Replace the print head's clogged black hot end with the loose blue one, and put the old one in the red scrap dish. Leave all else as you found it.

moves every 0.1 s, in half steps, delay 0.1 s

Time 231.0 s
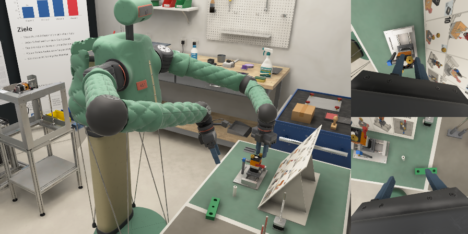C524 R543677538538591482485486402081e445588457 L599693573500600500568500426027e603646699

L499496501499436499495
L497498503500478500500
L499498501500496500495
hold
L499498501500500500495
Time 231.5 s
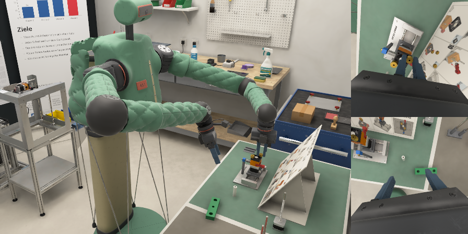C524 R543677538538591482485486402081e445588457 L599693573500600500594500467017e602649699

L499498501500502500504
hold
hold
L499498501500544500500
L499498501500590500500
L497498503500608500500
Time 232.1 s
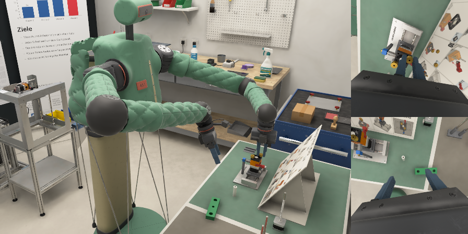C524 R543677538538591482485486402081e445588457 L600693573500600500589500455017e602648699

L497498503500612500500
L499498501501610501500
L499498501501610501500e508476491
L497498503500610500500
L497498503500612500500
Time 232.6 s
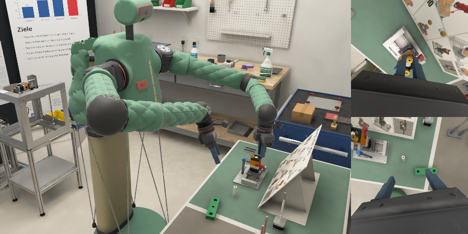C524 R543677538538591482485486402081e445588457 L599693573500600500508500400017e604641699

L497498503500614500500
L499498501500612500500
L498498504500610500500
L498498504500610500500
L499498501500612500500e505480488
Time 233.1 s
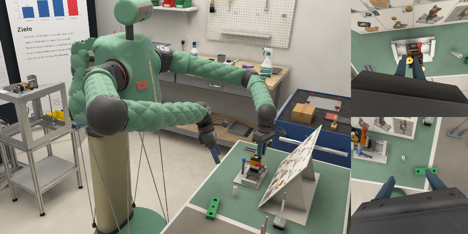C524 R543677538538591482485486402081e445588457 L599693573500600500418500443017e606636699

L499498501501612501500
L499498501500612500500
L499498501500614500500
L500498503500612500500
L500498503500612500500
